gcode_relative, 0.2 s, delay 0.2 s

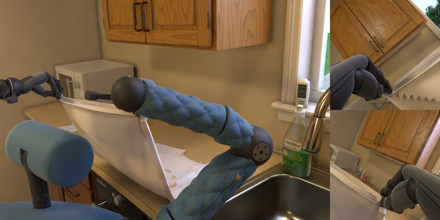R 342 -199 1257, 58 17 -80, 81 -17 56, 0, tips 15 38 124, 23 47 124, 6 48 125, -14 43 56. L 558 133 1245, 58 -42 -70, -56 41 -72, 0, tips 11 -50 120, 23 -37 119, 6 -58 129, -13 -47 121. Camera -446 -391 1499, 94 14 -29, 14 -99 -5

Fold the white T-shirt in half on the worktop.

T1 G91 G1 X7.6 Y-7.9 Z-11.3 A0.7 B1.8 C-1.3 S0.0
T2 G91 G1 X23.2 Y-21.5 Z-8.4 A0.1 B0.3 C-0.2 S0.0
